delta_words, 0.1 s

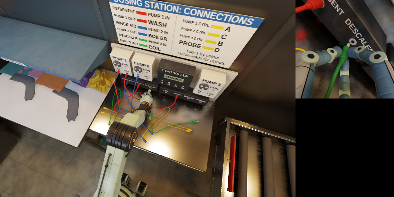R -15 942 569, 15 42 89, 97 -24 -6, 12, tips 0 -14 147, 11 7 145, -13 7 146. Base. Camera 1909, -2 88 48, 100 2 0

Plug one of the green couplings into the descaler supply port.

R right 1 up 1 away 3 tipaway 2 cw 3 tipleft 3 close 12t500504498i496498498m505496497
